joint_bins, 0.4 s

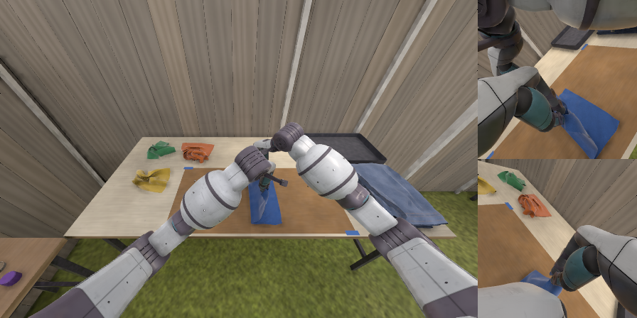R joints 47 34 -39 107 40 -78 20, 693 -106 1007, 1 1 -100, 91 42 1, 0, tips 19 44 154, 26 60 154, 6 61 153. L joints 41 13 -48 119 17 -96 33, 552 -109 1009, 1 0 -100, -91 42 -1, 0, tips 21 -44 154, 31 -62 155, 6 -60 153. Torso joints 562. Base. Head 0 42. Camera 121 0 1549, 74 0 -67, 0 -100 0

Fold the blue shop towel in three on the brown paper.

119 135 130 124 130 140 121 0 128 128 128 128 128 128 128 128 128 129 126 115 117 122 139 136 0 128 128 128 128 128 128 128 128 128 128 128 128 128 128 128
